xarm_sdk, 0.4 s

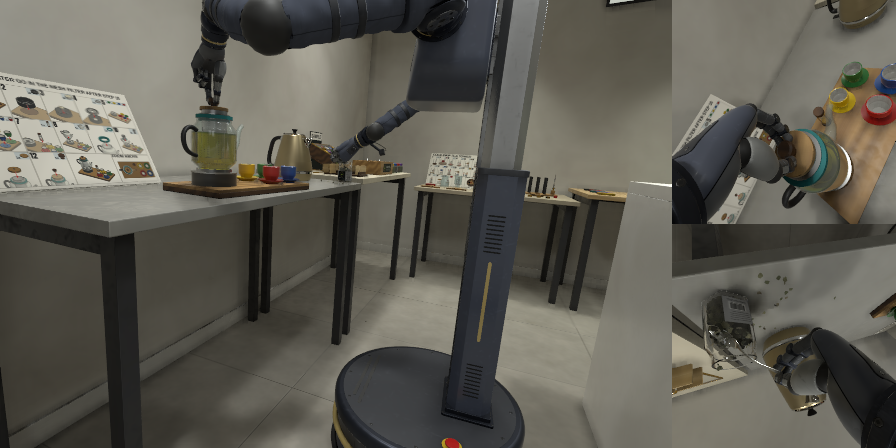R 514 -532 921, 82 -57 -7, 31 54 -78, 0, tips 14 42 125, 23 53 125, 6 55 125, -10 43 56, -22 42 51. L 625 157 1051, 0 0 -100, -76 65 0, 20, tips 15 -30 124, 24 -64 124, 6 -65 125, -10 -43 56, -22 -41 51. Base. Camera -29 1023 931, 31 -93 -19, -94 -33 7
right.set_servo_cartesian([514.1, -532.0, 920.9, -95.0, 38.6, -128.0])
right.set_gripper_position(0)
right.move_thumb(13.6, 42.4, 124.6)
right.move_index(23.4, 52.9, 124.8)
right.move_middle(5.7, 54.6, 125.5)
right.move_ring(-10.0, 43.1, 56.2)
right.move_little(-21.8, 41.7, 50.7)
left.set_servo_cartesian([624.9, 157.2, 1050.5, 179.9, 0.0, -130.4])
left.set_gripper_position(176)
left.move_thumb(14.8, -29.6, 124.0)
left.move_index(23.9, -63.6, 124.4)
left.move_middle(6.5, -65.4, 125.1)
left.move_ring(-9.9, -42.9, 55.6)
left.move_little(-21.7, -41.4, 50.7)
base.move(0.0, 0.0, 0.0)

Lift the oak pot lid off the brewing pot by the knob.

right.set_servo_cartesian([514.1, -532.2, 920.6, -95.0, 38.6, -128.0])
right.move_thumb(17.2, 60.2, 117.6)
right.move_index(22.1, 46.9, 122.5)
right.move_middle(5.3, 46.1, 121.3)
right.move_ring(-10.1, 43.3, 56.1)
right.move_little(-21.4, 41.7, 50.6)
left.set_servo_cartesian([624.9, 156.9, 1050.7, 179.9, 0.0, -130.4])
left.set_gripper_position(44)
left.move_thumb(15.5, -48.0, 118.0)
left.move_index(22.8, -55.8, 122.2)
left.move_middle(6.1, -53.7, 120.4)
left.move_ring(-10.0, -43.1, 55.2)
left.move_little(-21.3, -41.5, 50.7)
